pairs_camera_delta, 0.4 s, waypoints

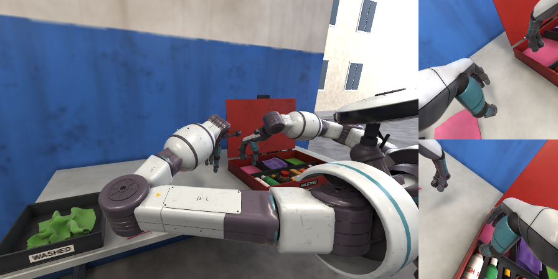R 211 107 1071, -6 96 26, -49 -26 83, 65, tips 21 15 154, 30 100 155, 6 101 155. L 16 126 984, 0 96 29, 32 28 -91, 65, tips 21 -15 153, 30 -101 155, 6 -100 154. Base. Camera 1361, 2 -96 -28

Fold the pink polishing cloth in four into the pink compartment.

R: position x=-5 y=+1 z=-3 rotation rx=-0.3 ry=+1.5 rz=+0.3 grip=+1 thumb thumb_x=+0 thumb_y=+0 thumb_z=+0 index index_x=+0 index_y=+0 index_z=+0 middle middle_x=+0 middle_y=+0 middle_z=+0 | L: position x=-7 y=+2 z=-3 rotation rx=-0.3 ry=-1.4 rz=-0.5 grip=+1 thumb thumb_x=+0 thumb_y=+0 thumb_z=+0 index index_x=+0 index_y=+0 index_z=+0 middle middle_x=+0 middle_y=-1 middle_z=+0 | base forward=+0 left=+0 turn_left=+0.0
